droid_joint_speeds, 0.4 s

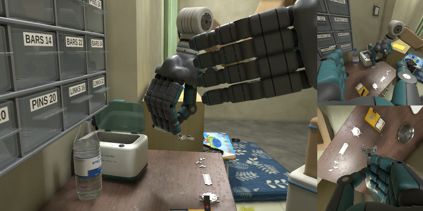R joints 26 5 90 3 -100 12, 594 -229 176, 26 -4 -97, 96 -8 26, 0, tips 0 -10 179, 43 12 183, 14 12 183, -14 11 183, -43 11 183. L joints 41 13 59 89 -84 16, 639 14 342, 6 -97 -24, -99 -9 10, 156, tips 0 97 180, 43 -93 183, 14 -93 183, -14 -93 183, -43 -93 183. Torso joints 648. Camera 1038 292 361, -60 -77 -20, -79 61 0

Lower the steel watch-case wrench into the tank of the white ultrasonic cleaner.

[0.19, 0.15, -0.20, 0.08, 0.01, -0.67, 1.00, 0.000, 0.000, 0.000, 0.000, 0.000, 0.000, 0.000, 0.000, 0.000, 0.000, 0.000, 0.000, 0.000, 0.000, 0.000, 0.00, 0.00, 0.00, 0.00, 0.00, 0.00, 0.00, 0.000, 0.000, 0.000, 0.000, 0.000, 0.000, 0.000, 0.000, 0.000, 0.000, 0.000, 0.000, 0.000, 0.000, 0.000, 0.000]
